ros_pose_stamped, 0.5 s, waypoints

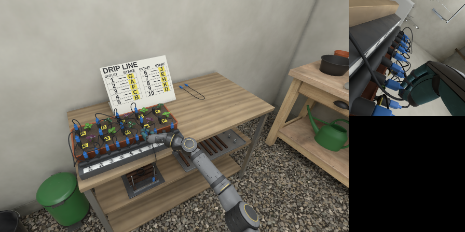R 772 83 957, 98 17 -10, -14 95 27, 0, tips 13 35 102, 17 47 104, 3 48 104. Base. Camera 153 214 1544, 71 -31 -63, -40 -92 0
pose: {position: {x: 0.7724, y: 0.0830, z: 0.9565}, orientation: {x: 0.040, y: 0.740, z: 0.150, w: 0.654}}
gripper: {position: 0.0005}
thumb: {thumb_x: 0.0131, thumb_y: 0.0348, thumb_z: 0.1022}
index: {index_x: 0.0173, index_y: 0.0475, index_z: 0.1039}
middle: {middle_x: 0.0033, middle_y: 0.0482, middle_z: 0.1042}
base: {forward: 0.0000, left: 0.0000, turn_left: 0.000}

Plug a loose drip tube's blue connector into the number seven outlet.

pose: {position: {x: 0.7722, y: 0.0834, z: 0.9566}, orientation: {x: 0.040, y: 0.740, z: 0.150, w: 0.654}}
gripper: {position: 0.0000}
thumb: {thumb_x: 0.0135, thumb_y: 0.0421, thumb_z: 0.1004}
index: {index_x: 0.0171, index_y: 0.0422, index_z: 0.1023}
middle: {middle_x: 0.0040, middle_y: 0.0448, middle_z: 0.1033}
base: {forward: -0.0001, left: 0.0002, turn_left: 0.000}
